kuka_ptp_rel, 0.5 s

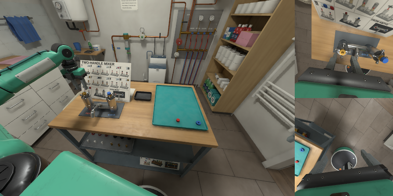R joints 103 82 -82 122 -77 106 -103, 420 -421 1042, 0 0 -100, -57 -82 0, 110. L joints 87 86 -72 99 92 -105 28, 469 590 1015, 0 0 -100, 27 -96 0, 44. Torso joints 561. Base. Camera 133 30 1362, 71 26 -65, 35 -94 0

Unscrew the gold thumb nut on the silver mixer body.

R: PTP_REL {A1 0.35, A2 -0.17, A3 0.27, A4 -0.20, A5 0.37, A6 0.50, A7 0.10}
L: PTP_REL {A1 -3.04, A2 1.21, A3 -1.65, A4 0.41, A5 -0.74, A6 4.64, A7 -0.96}
SET_torso({t1 -4.0})
